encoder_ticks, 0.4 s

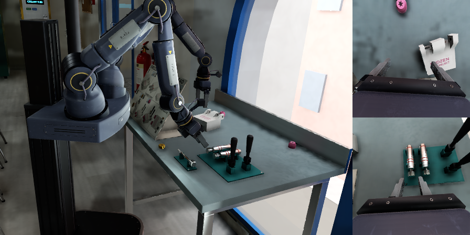R joints -24 57 -30 119 -36 -32 17, 501 -109 73, 54 30 -78, 49 -87 0, 38. L joints 9 44 -12 89 -16 42 12, 502 346 100, 0 0 -100, 32 -95 0, 110. Torso joints 589. Base. Camera 449 -1210 563, -5 94 -34, 100 6 4
1772,2691,1704,3401,1634,1690,2236,38,2154,2548,1906,3063,1870,2529,2182,110,589,0,0,2048

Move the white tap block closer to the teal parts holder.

1772,2691,1704,3401,1633,1690,2236,38,2074,2571,1871,3059,1907,2531,2345,110,589,0,0,2048
